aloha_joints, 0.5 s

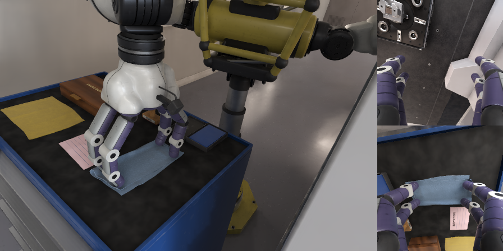R joints 107 6 -103 55 110 -91 69, 855 -46 24, 0 0 -100, 93 -37 0, 129, tips 29 -76 235, 29 79 234, -29 79 234, -29 -79 234. L joints 2 114 3 87 -66 95 -92, 517 868 134, 0 0 -100, 0 -100 0, 202, tips 29 117 235, 29 -117 234, -29 -117 234, -29 117 234. Torso joints 547. Camera 1250 206 417, -79 -29 -54, -40 91 10
[0.033, 1.986, 0.045, 1.522, -1.158, 1.662, -1.597, 1.00, 0.029, 0.117, 0.235, 0.029, -0.117, 0.234, -0.029, -0.117, 0.234, -0.029, 0.117, 0.234, 1.863, 0.100, -1.796, 0.958, 1.920, -1.580, 1.209, 0.64, 0.029, -0.076, 0.235, 0.029, 0.079, 0.234, -0.029, 0.079, 0.234, -0.029, -0.079, 0.234, 0.547]

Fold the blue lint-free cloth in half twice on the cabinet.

[0.030, 1.987, 0.046, 1.521, -1.158, 1.662, -1.598, 1.00, 0.029, 0.117, 0.235, 0.029, -0.117, 0.234, -0.029, -0.117, 0.234, -0.029, 0.117, 0.234, 1.856, 0.106, -1.789, 0.976, 1.929, -1.584, 1.222, 0.84, 0.029, -0.094, 0.235, 0.029, 0.103, 0.234, -0.029, 0.105, 0.233, -0.029, -0.105, 0.233, 0.547]
